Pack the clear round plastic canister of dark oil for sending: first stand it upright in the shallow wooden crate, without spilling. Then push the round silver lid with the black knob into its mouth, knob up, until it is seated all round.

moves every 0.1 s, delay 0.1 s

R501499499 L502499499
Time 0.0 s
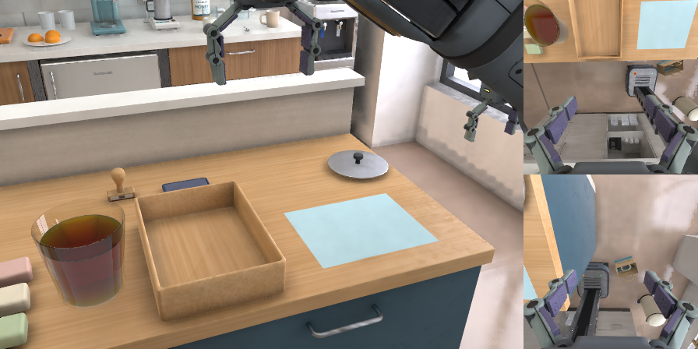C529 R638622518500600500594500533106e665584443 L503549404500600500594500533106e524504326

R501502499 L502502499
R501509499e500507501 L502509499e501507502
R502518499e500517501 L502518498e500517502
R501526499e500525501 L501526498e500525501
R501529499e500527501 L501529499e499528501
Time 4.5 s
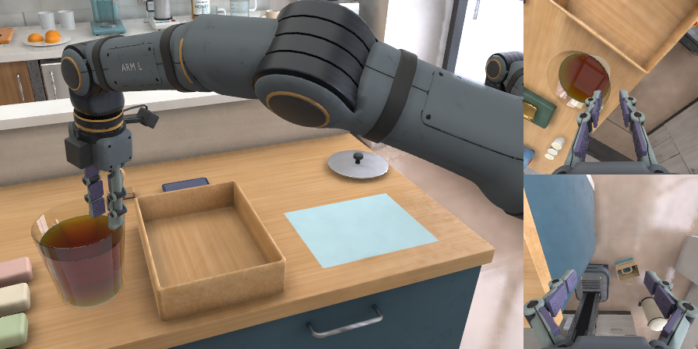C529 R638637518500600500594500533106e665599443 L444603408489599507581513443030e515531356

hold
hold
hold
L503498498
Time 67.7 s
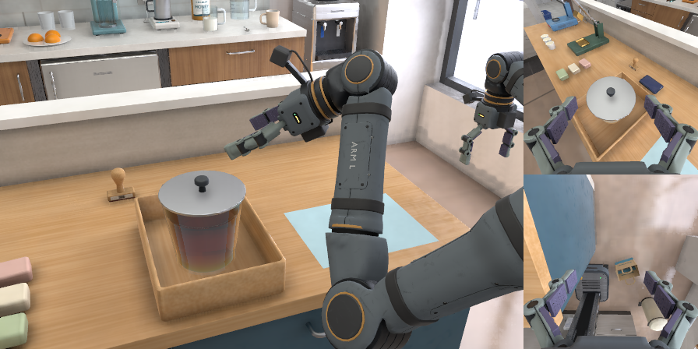C529 R638637518500600500594500533106e665599443 L494584434419553527531500595106e536614364

hold
hold
hold
hold
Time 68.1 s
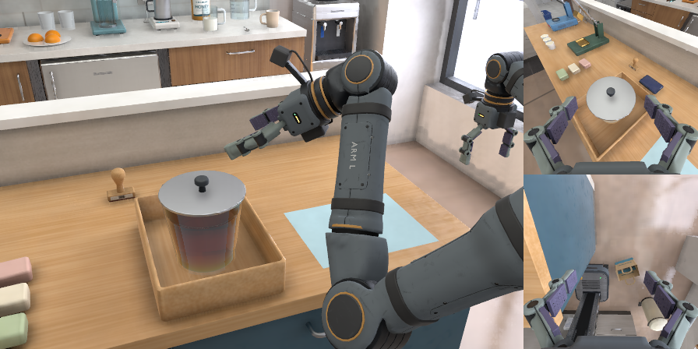C529 R638637518500600500594500533106e665599443 L494584434419553527531500595106e536614364

hold
hold
hold
hold
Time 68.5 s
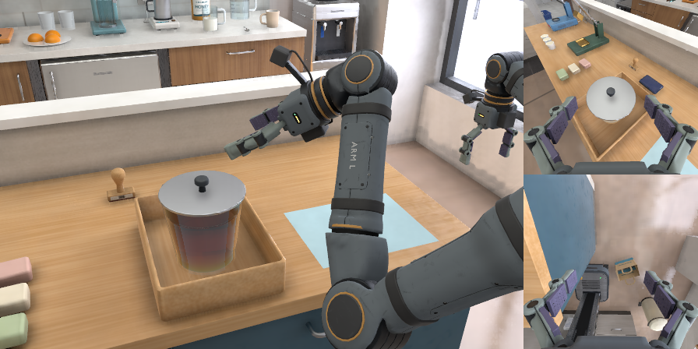C529 R638637518500600500594500533106e665599443 L494584434419553527531500595106e536614364

done
